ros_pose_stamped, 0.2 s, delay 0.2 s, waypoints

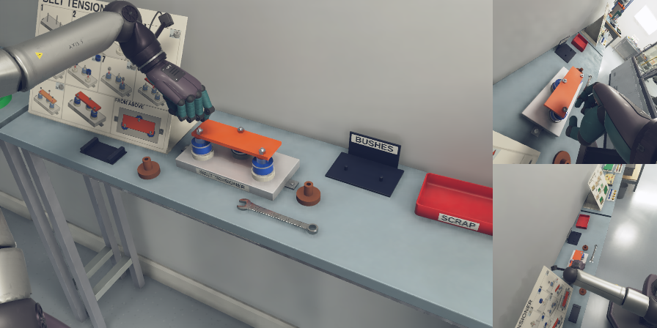R 607 89 995, 0 0 -100, 8 -100 0, 9, tips 17 30 106, 17 65 108, 6 43 74, -10 40 66, -21 39 60. Base. Camera -100 -523 1641, 64 43 -64, 52 -85 -6
pose: {position: {x: 0.6072, y: 0.0891, z: 0.9949}, orientation: {x: 0.999, y: 0.040, z: 0.001, w: 0.001}}
gripper: {position: 0.0092}
thumb: {thumb_x: 0.0173, thumb_y: 0.0296, thumb_z: 0.1065}
index: {index_x: 0.0175, index_y: 0.0646, index_z: 0.1081}
middle: {middle_x: 0.0064, middle_y: 0.0430, middle_z: 0.0736}
ring: {ring_x: -0.0098, ring_y: 0.0400, ring_z: 0.0657}
little: {little_x: -0.0214, little_y: 0.0390, little_z: 0.0596}
base: {forward: 0.0000, left: 0.0000, turn_left: 0.000}

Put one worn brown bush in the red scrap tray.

pose: {position: {x: 0.5441, y: 0.1543, z: 1.0044}, orientation: {x: 0.940, y: 0.341, z: 0.000, w: -0.001}}
gripper: {position: 0.0096}
thumb: {thumb_x: 0.0166, thumb_y: 0.0290, thumb_z: 0.1070}
index: {index_x: 0.0174, index_y: 0.0644, index_z: 0.1081}
middle: {middle_x: 0.0064, middle_y: 0.0432, middle_z: 0.0732}
ring: {ring_x: -0.0098, ring_y: 0.0401, ring_z: 0.0652}
little: {little_x: -0.0213, little_y: 0.0390, little_z: 0.0590}
base: {forward: 0.0002, left: 0.0000, turn_left: 0.000}
